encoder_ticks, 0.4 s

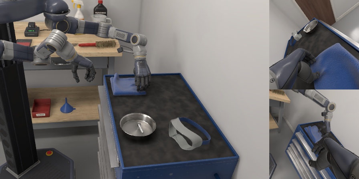R joints -80 68 60 109 -34 -115 -67, 366 82 128, 0 0 -100, 34 94 0, 29, tips 15 25 125, 21 68 125, 4 69 125, -12 69 121, -27 70 109. L joints 72 74 -82 84 94 -65 -36, 514 332 30, -1 0 -100, -74 68 0, 35, tips 14 -20 124, 20 -72 125, 4 -70 125, -13 -70 121, -27 -71 109. Torso joints 627. Camera 1102 -682 740, -43 73 -53, 83 55 8
1136,2821,2736,3283,1666,738,1288,29,15,25,125,21,68,125,4,69,125,-12,69,121,-27,70,109,2866,2890,1115,3006,3117,1304,1640,35,14,-20,124,20,-72,125,4,-70,125,-13,-70,121,-27,-71,109,627

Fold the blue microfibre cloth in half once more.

1137,2821,2735,3283,1666,739,1288,29,15,24,124,21,69,125,4,69,125,-12,69,121,-28,71,109,2866,2890,1115,3005,3117,1304,1640,4,17,-49,117,21,-60,123,4,-63,123,-13,-67,121,-27,-69,109,627
